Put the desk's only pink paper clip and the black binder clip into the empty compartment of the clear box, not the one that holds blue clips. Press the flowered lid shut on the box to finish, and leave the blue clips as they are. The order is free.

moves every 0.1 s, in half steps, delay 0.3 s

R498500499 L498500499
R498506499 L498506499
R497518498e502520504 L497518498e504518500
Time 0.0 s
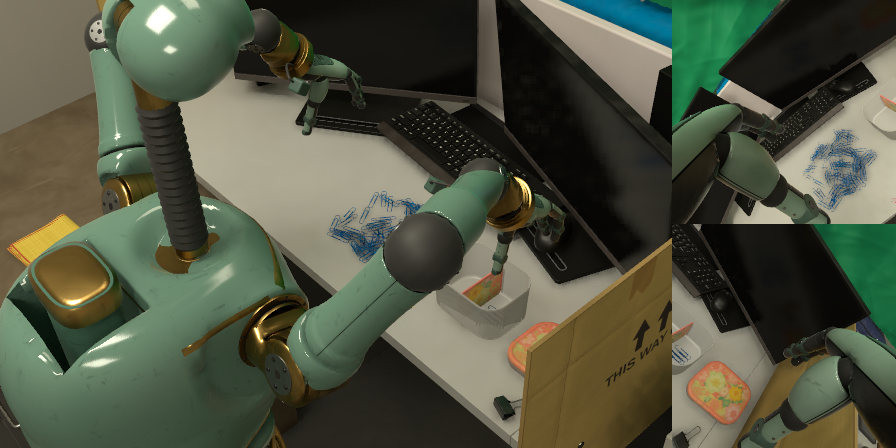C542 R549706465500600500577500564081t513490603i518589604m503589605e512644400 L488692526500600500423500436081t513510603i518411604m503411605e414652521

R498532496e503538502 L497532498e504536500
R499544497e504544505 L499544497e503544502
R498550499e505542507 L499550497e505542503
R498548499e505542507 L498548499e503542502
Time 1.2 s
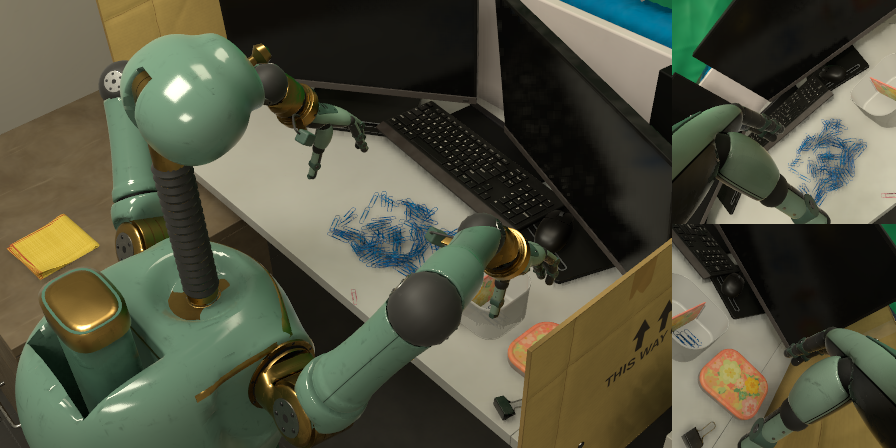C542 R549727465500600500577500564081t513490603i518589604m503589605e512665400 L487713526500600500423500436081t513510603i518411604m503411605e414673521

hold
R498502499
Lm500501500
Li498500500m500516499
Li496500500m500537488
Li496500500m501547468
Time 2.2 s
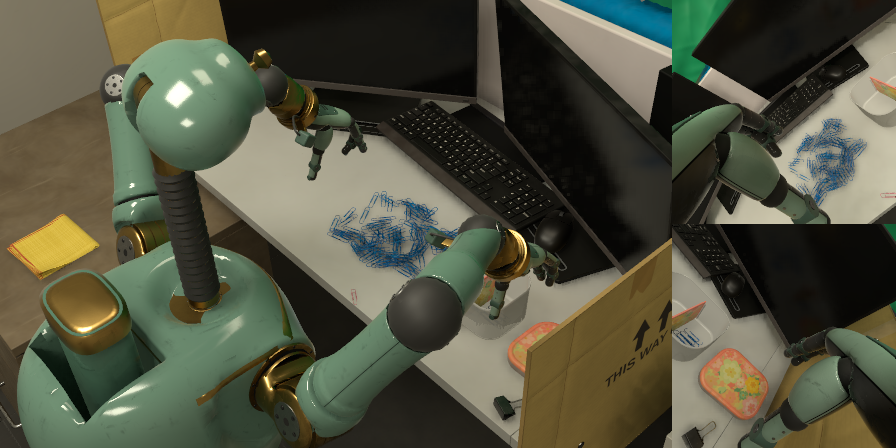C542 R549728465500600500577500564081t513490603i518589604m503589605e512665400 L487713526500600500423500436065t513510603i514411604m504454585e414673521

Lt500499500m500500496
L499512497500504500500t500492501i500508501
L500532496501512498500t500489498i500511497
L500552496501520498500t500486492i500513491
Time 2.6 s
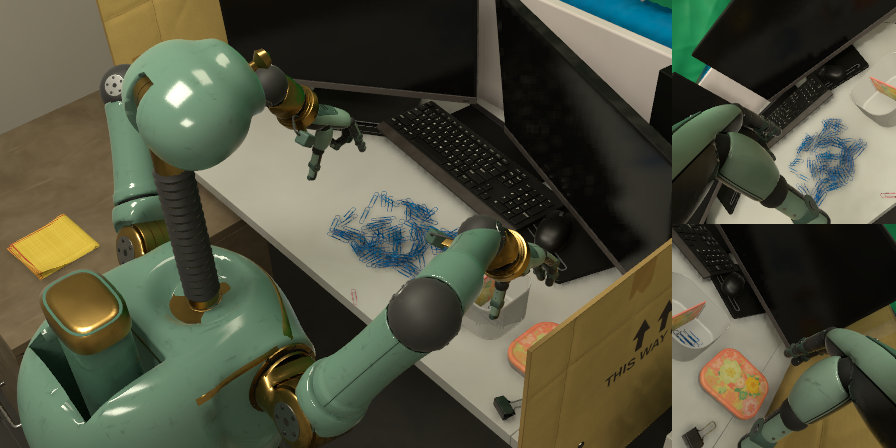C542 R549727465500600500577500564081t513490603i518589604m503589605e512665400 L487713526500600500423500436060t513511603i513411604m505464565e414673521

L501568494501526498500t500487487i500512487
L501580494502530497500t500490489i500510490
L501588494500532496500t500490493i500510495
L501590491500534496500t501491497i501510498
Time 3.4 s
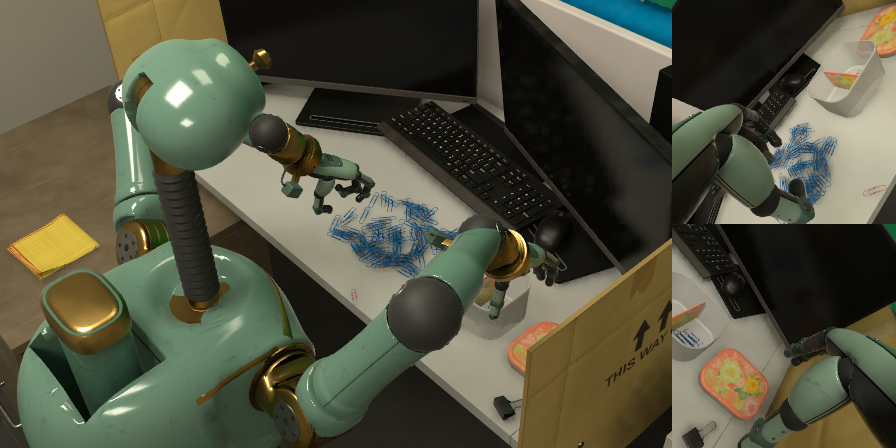C542 R549727465500600500577500564081t513490603i518589604m503589605e512665400 L489741524504600501405504468021t514485591i514439591m505463562e412687531

L500582493501512498500t500504500i500502500m501500500
L500568496499506497500t500500499
L499550497t500497500m500500501
L498528499i500501500
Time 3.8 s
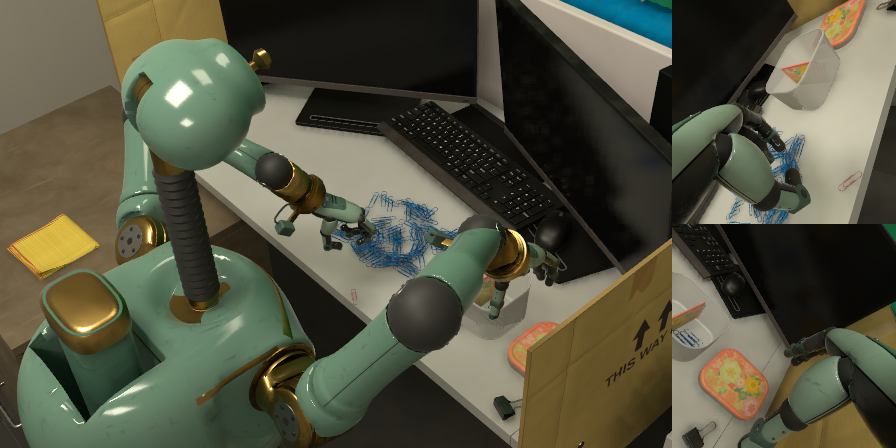C542 R549727465500600500577500564081t513490603i518589604m503589605e512665400 L489759523505600501401505486012t514478591i515444591m505463562e415694534

L498510499t500494498i501508497m500500498
Lt500499500i500501500m500500499
Li500498500m500500501
Lm500500501
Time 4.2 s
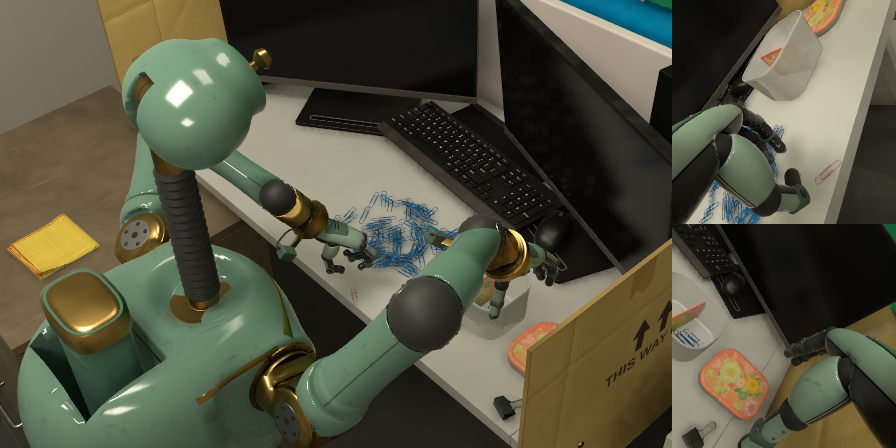C542 R549728465500600500577500564081t513490603i518589604m503589605e512665400 L489770522506600500401506489011t514478590i515445592m505464563e418701536

hold
hold
hold
hold
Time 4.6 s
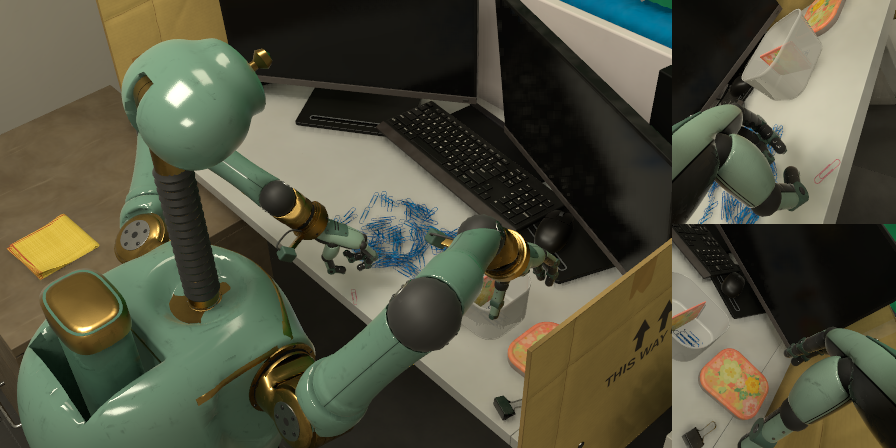C542 R549727465500600500577500564081t513490603i518589604m503589605e512665400 L489770522506600500401506488009t514476590i515445591m505464562e418701537

L498522496
L497546494
L499550495e513542505
L498544496
L499536497
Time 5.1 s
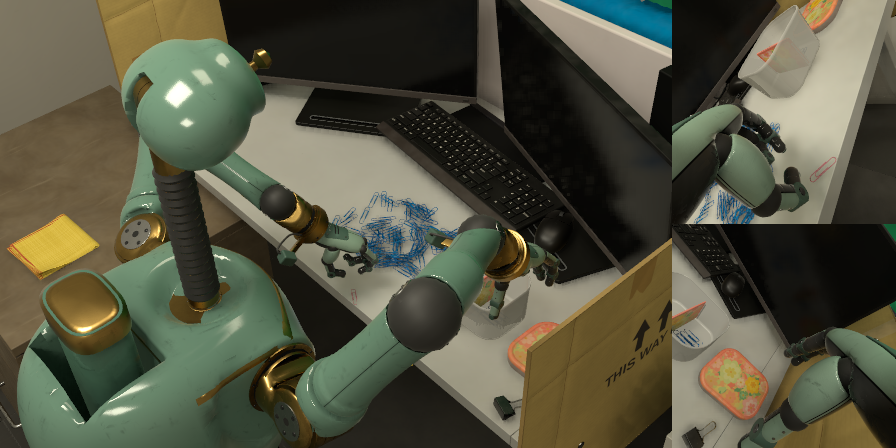C542 R549727465500600500577500564081t513490603i518589604m503589605e512665400 L489774522506600500401506488010t514477590i515444591m505464562e418703537

L499528497
L498516499
hold
hold
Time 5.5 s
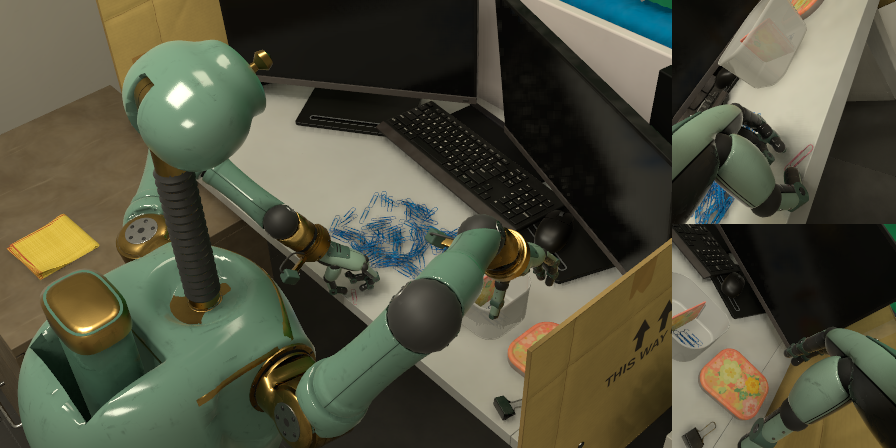C542 R549727465500600500577500564081t513490603i518589604m503589605e512666400 L489784522506600500401506488010t514477590i515444591m505464562e421711538

hold
Lt501496501i500504500
hold
Li500504500
Li500504501
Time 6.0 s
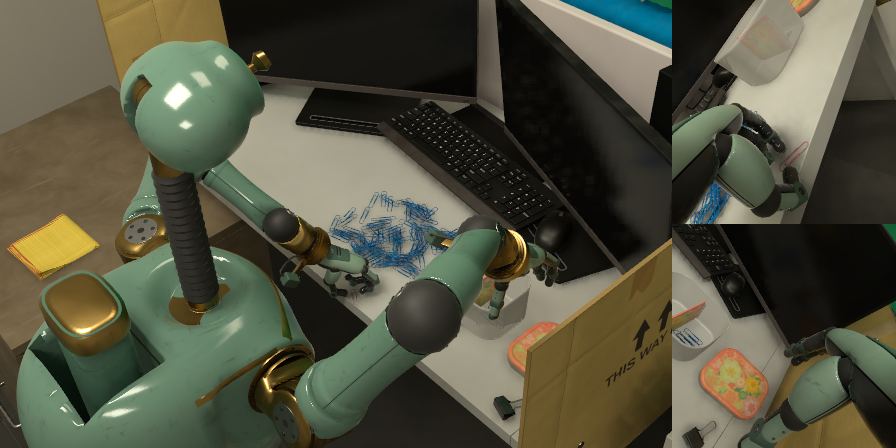C542 R549728465500600500577500564081t513490603i518589604m503589605e512666400 L489784522506600500401506488009t514476589i515444591m505464562e421711538

Li500504501
Lt500503501i501504501
Li501505500
Li501505500
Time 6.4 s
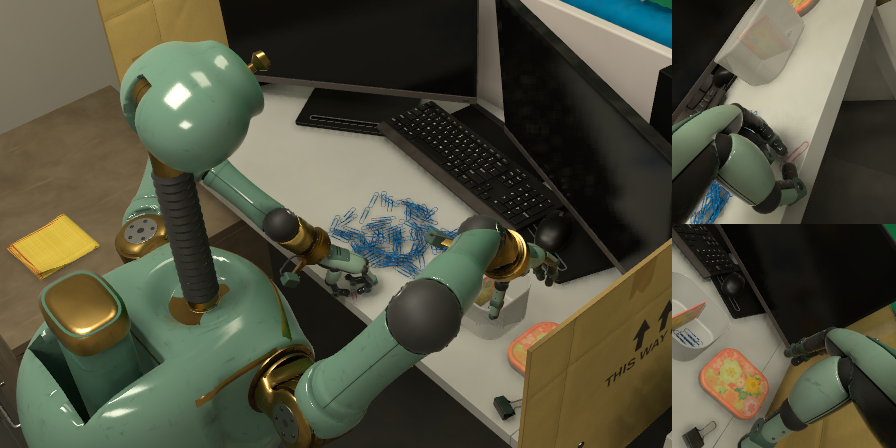C542 R549728465500600500577500564081t513490603i518589604m503589605e512666400 L489784522506600500401506488003t515472590i515449591m505464562e421711538

Lt500503501i500504500
Lt500501501i499500500
Lt500498500i500501499m500500498
Lm500500497
